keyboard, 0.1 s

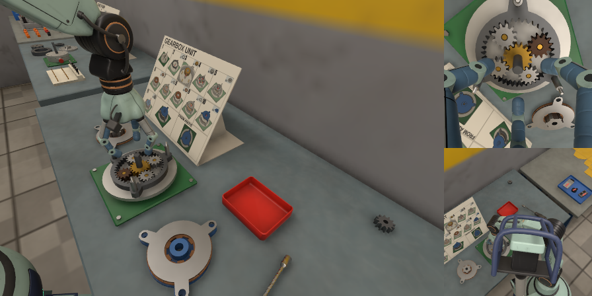R -207 350 439, 0 100 0, -93 0 36, 63, tips 0 -40 146, 34 19 147, -34 20 146. Base. Camera 465, 2 62 78, 100 -3 0

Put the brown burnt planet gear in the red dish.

> a3 f1 s3 e9 x1
